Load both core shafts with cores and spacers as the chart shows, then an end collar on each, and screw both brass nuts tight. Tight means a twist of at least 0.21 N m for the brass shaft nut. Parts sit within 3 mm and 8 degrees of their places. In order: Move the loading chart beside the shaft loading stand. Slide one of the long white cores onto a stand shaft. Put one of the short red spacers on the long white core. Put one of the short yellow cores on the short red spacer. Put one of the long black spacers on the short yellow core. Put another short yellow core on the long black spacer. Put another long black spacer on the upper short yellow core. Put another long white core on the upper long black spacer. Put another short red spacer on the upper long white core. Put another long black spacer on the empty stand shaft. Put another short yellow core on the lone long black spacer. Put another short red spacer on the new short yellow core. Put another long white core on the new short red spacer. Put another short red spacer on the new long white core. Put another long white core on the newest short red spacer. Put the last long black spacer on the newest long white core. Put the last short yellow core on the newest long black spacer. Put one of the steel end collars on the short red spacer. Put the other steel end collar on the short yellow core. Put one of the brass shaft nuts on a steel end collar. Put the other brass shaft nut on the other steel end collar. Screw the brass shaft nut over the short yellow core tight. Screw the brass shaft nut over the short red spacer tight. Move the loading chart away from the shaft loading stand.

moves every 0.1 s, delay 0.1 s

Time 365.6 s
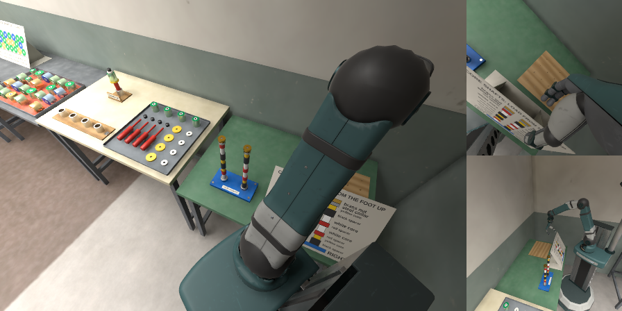C552 R591638354474580446534560572064t515507624i521586625m504586625e542537305 E464552

hold
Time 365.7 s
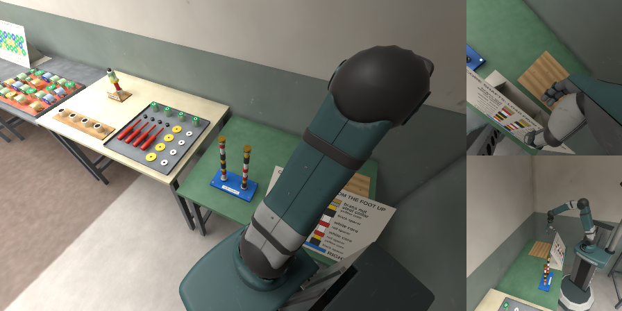C552 R591638354474580446534560572064t515507624i521586625m504586625e542537305 E464552

done
